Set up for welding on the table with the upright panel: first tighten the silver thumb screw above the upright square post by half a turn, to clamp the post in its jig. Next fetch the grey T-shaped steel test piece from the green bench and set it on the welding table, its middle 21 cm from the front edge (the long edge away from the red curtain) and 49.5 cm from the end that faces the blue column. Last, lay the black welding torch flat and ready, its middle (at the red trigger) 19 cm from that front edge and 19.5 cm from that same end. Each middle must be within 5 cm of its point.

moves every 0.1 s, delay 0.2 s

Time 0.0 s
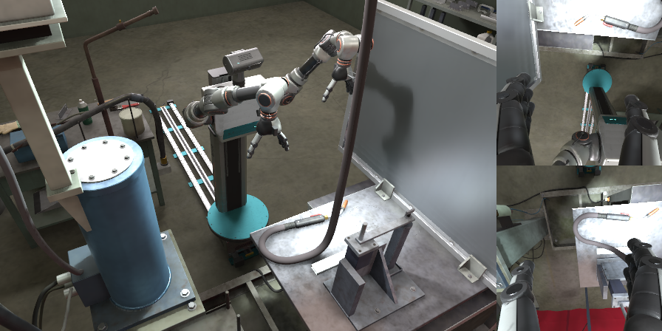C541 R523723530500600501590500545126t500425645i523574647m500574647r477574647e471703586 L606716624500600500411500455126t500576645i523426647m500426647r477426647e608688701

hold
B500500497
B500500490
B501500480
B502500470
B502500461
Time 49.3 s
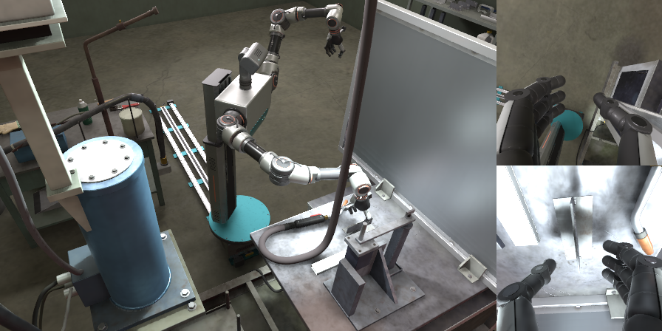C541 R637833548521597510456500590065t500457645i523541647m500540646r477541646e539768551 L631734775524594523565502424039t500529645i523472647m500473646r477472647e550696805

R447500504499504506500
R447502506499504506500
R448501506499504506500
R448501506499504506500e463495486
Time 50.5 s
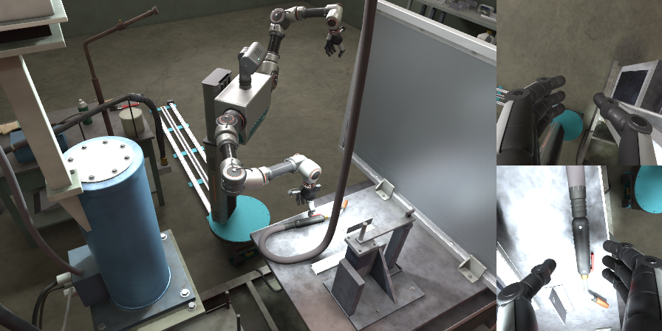C541 R572827553502600500472501596065t500457645i523541647m500541646r477541646e488762529 L631734774524594523565502424039t500529645i523472647m500473646r477472647e550696806

hold
hold
R501513500t500502500i500499500m500499500r500499500
R502527499t500507500i500497500m500497500r500497500e505506500
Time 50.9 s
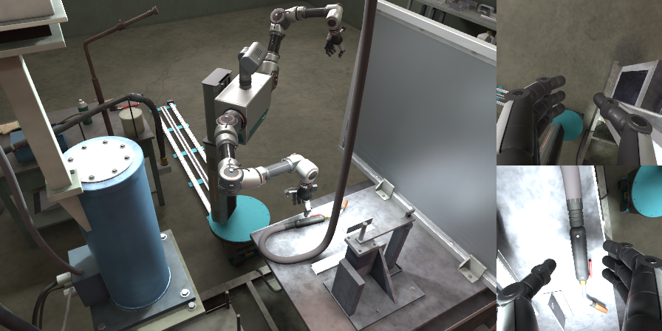C541 R569828553499600500473500596065t500457645i523541647m500541646r477541646e486762529 L631734774524594523565502424039t500529645i523472647m500473646r477472647e550696805

R502538499500499500500t500503500i500499500m500499500r500499500
R502542498t500500501i500499500
R501539498t500498500
R500532498
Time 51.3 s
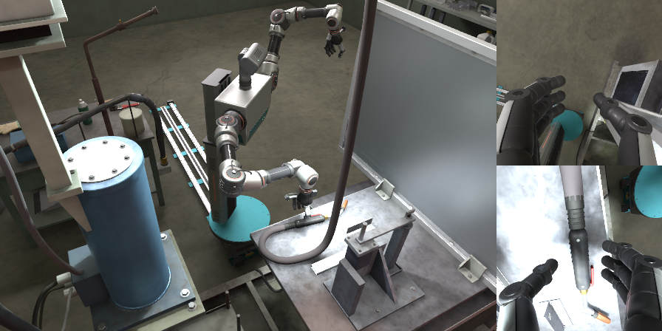C541 R570838553499600500472500596060t500461645i523539647m500539646r477539647e488765529 L631734775524594523565502424039t500529645i523472647m500473646r477472647e550697805

R500523500
R500516501
R500508501
R500502500
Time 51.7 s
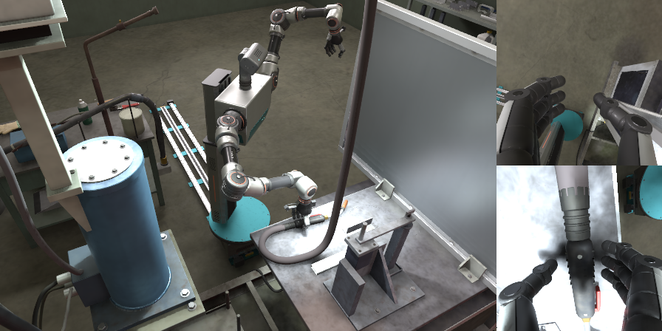C541 R570853552499600500472500596062t500459645i523539647m500539646r477539646e491770530 L631734774524594523565502424039t500529645i523472647m500473646r477472647e550696805

hold
hold
Rt500503500i500497500m500497500r500497500
Rt500505500i500495500m500495500r500495500
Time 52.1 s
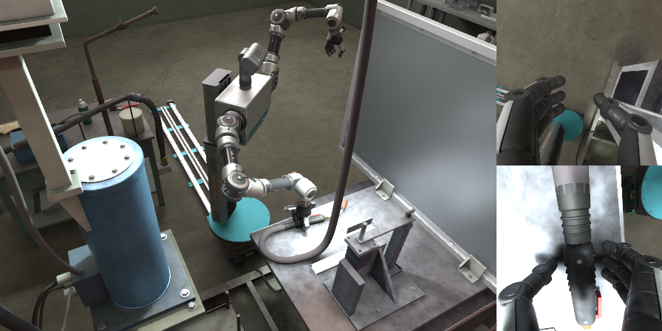C541 R570855552499600500472500596062t500459645i523539647m500539646r477539646e491771530 L631734774524594523565502424039t500529645i523472647m500473646r477472647e550696805

Ri500495500
Rt500505500i500495500m500495500r500495500
Rt500505500i500495500m500495500r500495500
Rt500505500i500495500m500495500r500495500
Rt500505500i500495500m500495500r500495500
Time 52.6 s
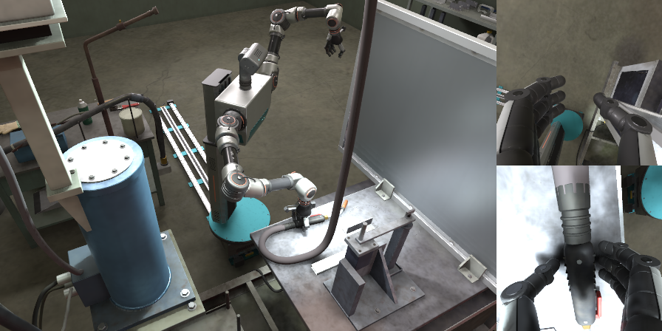C541 R570855553499600500472500596054t500463645i523535647m500535647r477535647e491771530 L631734774524594523565502424039t500529645i523472647m500473646r477472647e550696805

Rt500505500i500495500m500495500r500495500
Rt500505500i500495500m500495500r500495500
Rt500505500i500495500m500495500r500495500
Rt500505500i500495500m500495500r500495500
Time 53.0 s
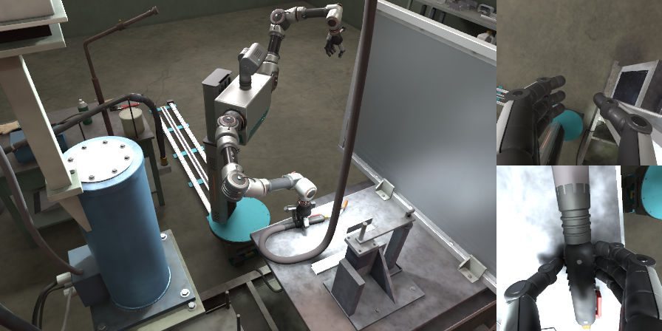C541 R570855553499600500472500596043t500468645i523529647m500529647r477529647e491771530 L631734774524594523565502424039t500529645i523472647m500473646r477472647e550696805

Rt500505500i500495500m500500499r500500499
Rt500505500i500499500m500501500r500501500
Rt500501500i500499500m500499500r500499500
Rt500509497i500494498m500494499r500494499
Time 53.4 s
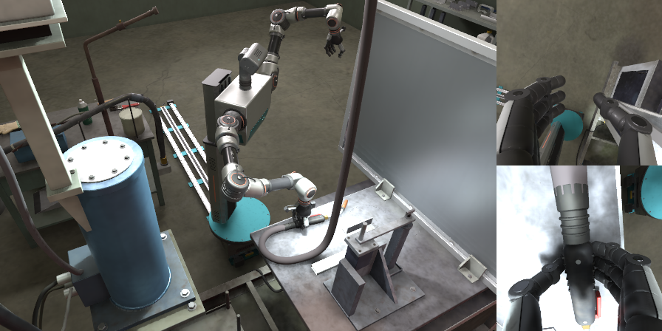C541 R570855553499600500472500596034t500474645i523525647m500526646r477526646e491771530 L631734775524594523565502424039t500529645i523472647m500473646r477472647e550696805

Rt500517494i500488497m500489498r500489498
Rt500523490i500485495m500486496r500486496
Rt500522491
Rt500522491r500487496
Ri500486496
R500499500
R500494500
R500488500
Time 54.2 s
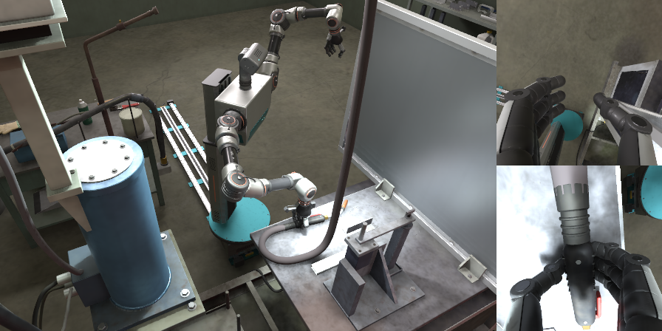C541 R570855553499600500472500596030t500476644i523524647m500524646r477525646e491771530 L631734774524594523565502424039t500529645i523472647m500473646r477472647e550696805

R500477499e497488499
R498468497500499500500
R491461491500498500500
R484460484500497500500
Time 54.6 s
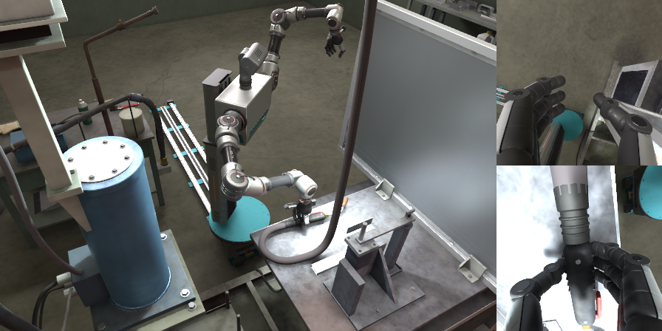C541 R570848552499600500472499596030t500476644i523524647m500524646r477524646e490769529 L631733774524594523565502424039t500529645i523472647m500473646r477472647e550696805

R478468476500496500500
R474477471499496500500
R472484467499495500500
R473488465499493500500
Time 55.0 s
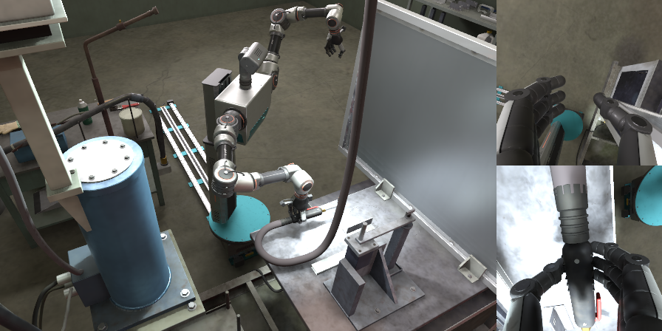C541 R562835544499600501466499594030t500475645i523523647m500524646r477524646e480764529 L631734774524594523565502424039t500529645i523472647m500473646r477472647e550696805

R478492461499492500500
R486495458499491500500
R496498456498489500500
R504502457498488500500
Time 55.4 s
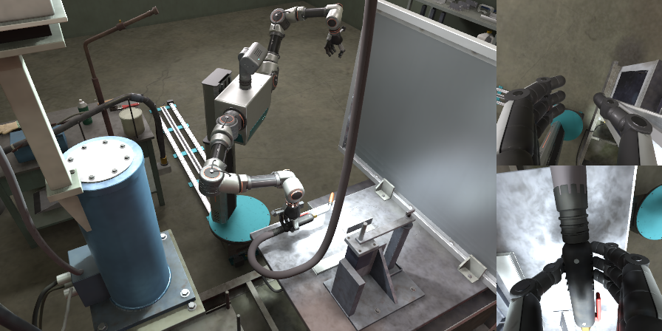C541 R552832527499600502456498590030t500475645i523523647m500523646r477524646e466763529 L631734774524594523565502424039t500529645i523472647m500473646r477472647e550696805

R511505458498488500500
R515509460498488500500e526499497
R514517465498490500500
R512525471498492499500
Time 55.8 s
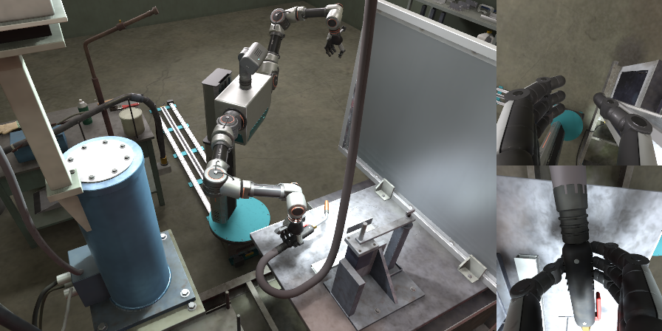C541 R555835507499600502440498580030t500475645i523523647m500523646r477524646e470764529 L631734774524594523565502424039t500529645i523472647m500473646r477472647e550696805

R507528482498494499500
R503526492
R501522498
R500516500499500500500
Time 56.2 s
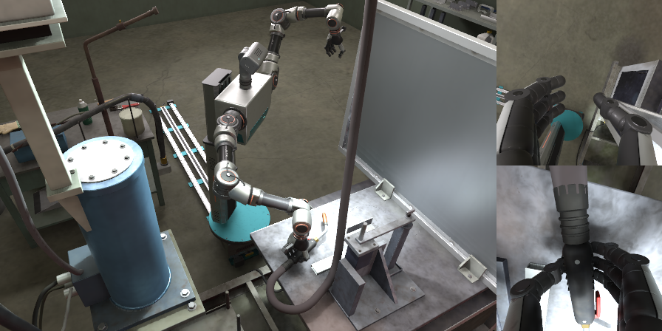C541 R559845497499600501432499573030t500475645i523523647m500524646r477524646e481766529 L631734774524594523565502424039t500529645i523472647m500473646r477472647e550696805

R500511501
R500508501
R500504501
hold
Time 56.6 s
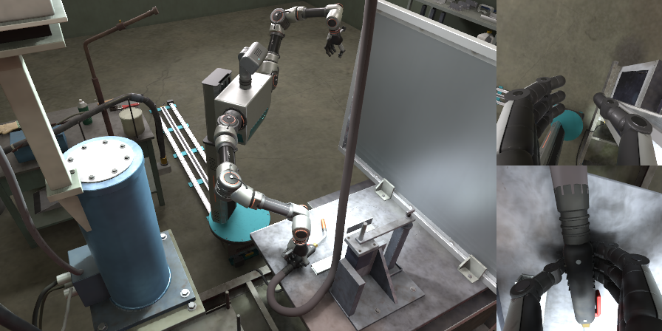C541 R559854496499600500431499573030t500476644i523524647m500524646r477524646e484769529 L631734774524594523565502424039t500529645i523472647m500473646r477472647e550696805

hold
hold
hold
hold
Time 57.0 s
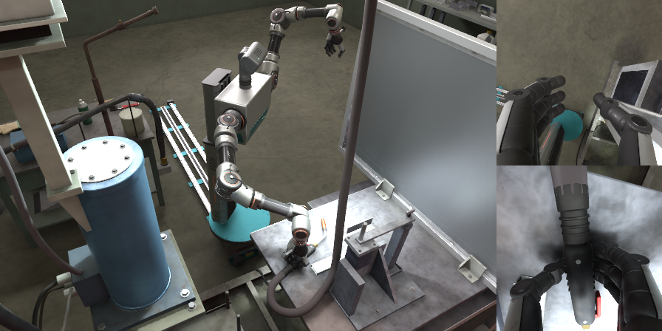C541 R559855496499600500431500573030t500476644i523524647m500524646r477524646e484770529 L631734774524594523565502424039t500529645i523472647m500473646r477472647e550696805

R500498500
hold
hold
hold
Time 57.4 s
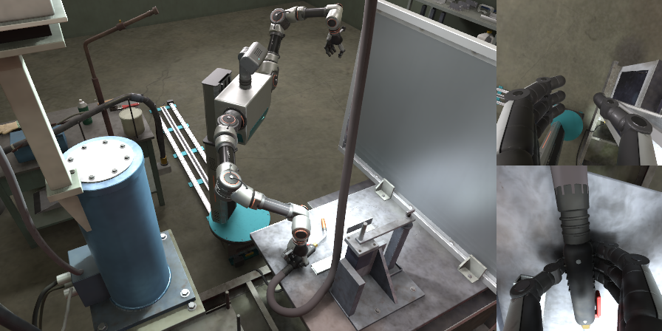C541 R559854496499600500431499573030t500476644i523524647m500524646r477524646e484770529 L631734774524594523565502424039t500529645i523472647m500473646r477472647e550696806

R500498500
hold
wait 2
R500500500t500518494i500488497m500490498r500490498
Rt500507498i500496499m500496499r500496499
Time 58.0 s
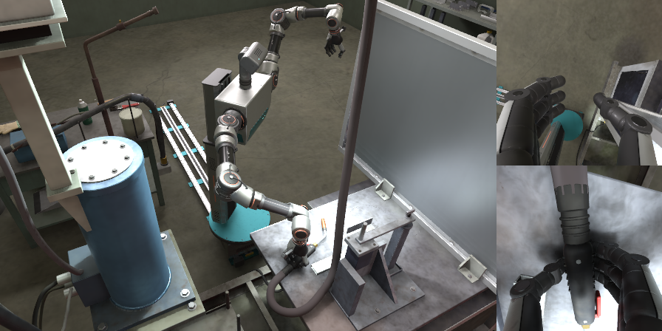C541 R559854496499600500431500573030t500476644i523524647m500524646r477524646e483770529 L631734774524594523565502424039t500529645i523472647m500473646r477472647e550696805

Rt500499500i500501500m500501500r500501500
Rt500499500i500501500m500501500r500501500
Rt500498500i500502500m500502500r500502500
Rt500498500i500502500m500502500r500502500
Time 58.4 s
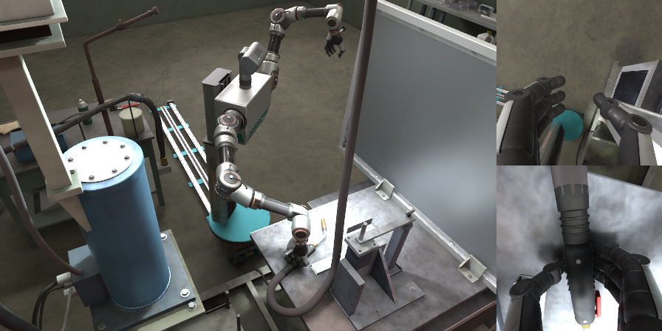C541 R559854496499600500431500573032t500475645i523524647m500525647r477525646e484770529 L631734774524594523565502424039t500529645i523472647m500473646r477472647e550696805

Rt500495500i500506500m500505500r500505500
Rt500490500i500509500m500508500r500508500
Rt500492500i500507499r500506500
Rt500494500r500504500
hold
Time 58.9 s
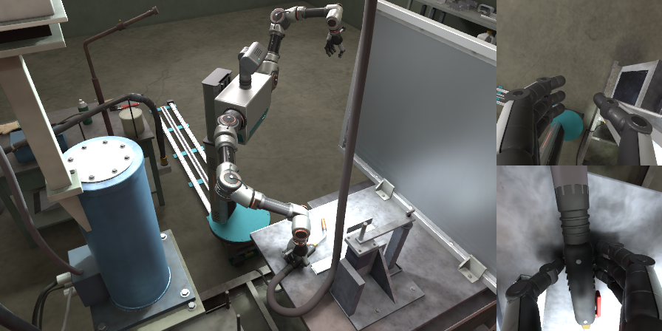C541 R559854496499600500431500573045t500468645i523532647m500531647r477532646e484770529 L631734774524594523565502424039t500529645i523472647m500473646r477472647e550696805

hold
R500499500
R500495500
R500490500
R499480500
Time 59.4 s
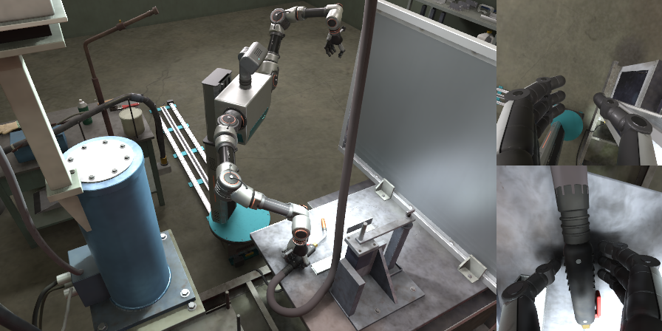C541 R559854496499600500431499573052t500464645i523534646m500534647r477534646e484770529 L631734774524594523565502424039t500529645i523472647m500473646r477472647e550696805

R499470501
R499460505
R499454510500502500500
R498454519501504500500
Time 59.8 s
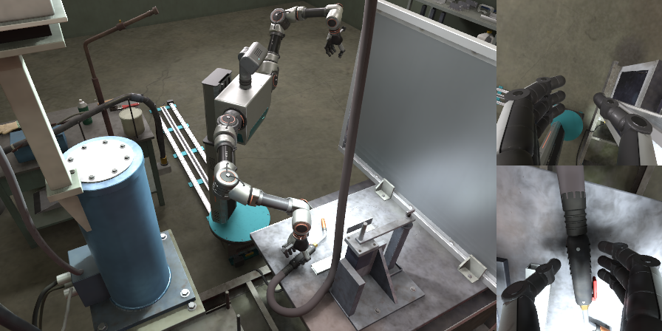C541 R559843497499600499431500573052t500464645i523534646m500534647r477534646e481767529 L631734774524594523565502424039t500529645i523472647m500473646r477472647e550696805

R496459528501505500500
R496463534500506501500
R496466537501507501500
R496473532501506501500
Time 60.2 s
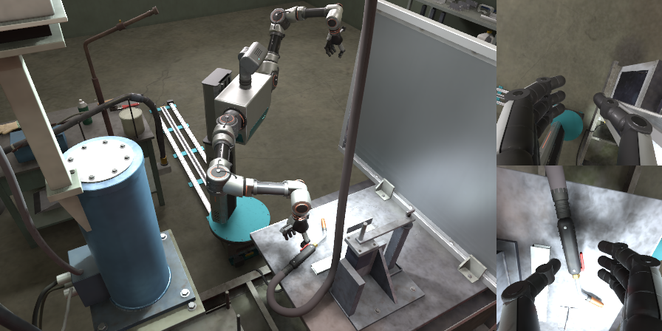C541 R557824507500600499436500577052t500464645i523534646m500534647r477534646e474762529 L631734774524594523565502424039t500529645i523472647m500473646r477472647e550696806

R497480524501505501500
R499490513
R500497504
Re499495500
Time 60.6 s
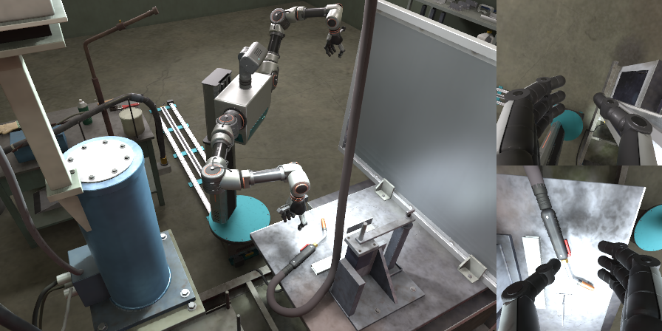C541 R555813519499600499443500582052t500464645i523534646m500534647r477534646e470760529 L631734775524594523565502424039t500529645i523472647m500473646r477472647e550696806

hold
hold
hold
hold
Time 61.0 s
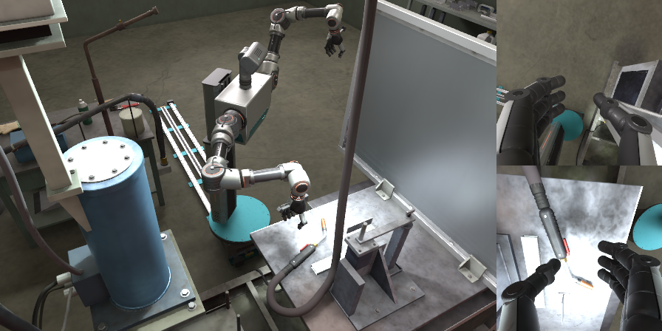C541 R555813519499600500443499582052t500464645i523534646m500534647r477534646e470759529 L631734774524594523565502424039t500529645i523472647m500473646r477472647e550696805

hold
hold
hold
hold
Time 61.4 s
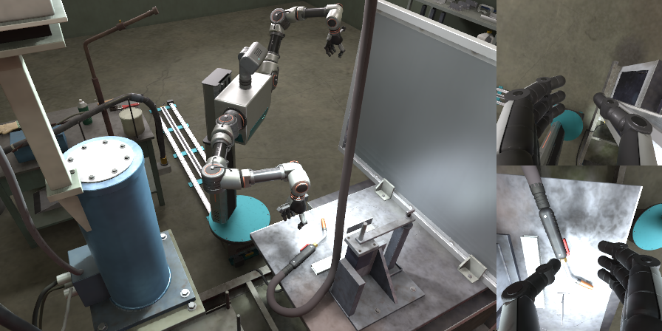C541 R555813519499600500443499582052t500464645i523534646m500534647r477534646e470759529 L631734774524594523565502424039t500529645i523472647m500473646r477472647e550696805

hold
hold
hold
hold
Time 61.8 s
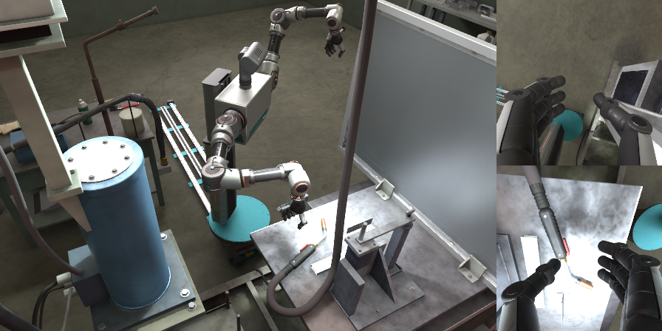C541 R555813519499600500443499582052t500464645i523534646m500534647r477534646e470759529 L631734774524594523565502424039t500529645i523472647m500473646r477472647e550696805

done
